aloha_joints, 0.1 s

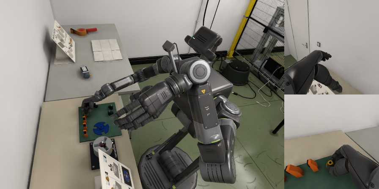R joints 11 45 -15 98 20 -50 86, 536 -372 836, 45 40 -80, 67 -75 0, 7, tips 15 31 125, 15 63 125, 6 43 74, -10 40 66, -22 39 60. L joints 103 36 -40 104 50 -107 96, 497 188 1420, 60 -48 -64, -73 -66 -20, 96, tips 15 12 123, 21 -106 124, 4 -106 125, -13 -107 122, -28 -104 102. Torso joints 324. Base. Camera 653 534 1818, -38 -63 -67, -89 46 7
[1.799, 0.636, -0.695, 1.821, 0.872, -1.872, 1.684, 1.00, 0.015, 0.012, 0.123, 0.021, -0.106, 0.124, 0.004, -0.106, 0.125, -0.013, -0.107, 0.122, -0.028, -0.104, 0.102, 0.195, 0.782, -0.269, 1.704, 0.343, -0.878, 1.500, 0.07, 0.015, 0.031, 0.125, 0.015, 0.063, 0.125, 0.006, 0.043, 0.074, -0.010, 0.040, 0.066, -0.022, 0.039, 0.060, 0.324, 0.000, 0.000, 0.000]

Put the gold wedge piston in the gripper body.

[1.799, 0.636, -0.695, 1.822, 0.872, -1.873, 1.684, 1.00, 0.015, 0.012, 0.123, 0.021, -0.106, 0.124, 0.004, -0.106, 0.125, -0.013, -0.107, 0.122, -0.028, -0.104, 0.102, 0.195, 0.782, -0.268, 1.704, 0.343, -0.878, 1.500, 0.00, 0.016, 0.040, 0.122, 0.016, 0.056, 0.123, 0.006, 0.043, 0.072, -0.010, 0.040, 0.064, -0.021, 0.039, 0.058, 0.324, 0.000, 0.000, 0.000]
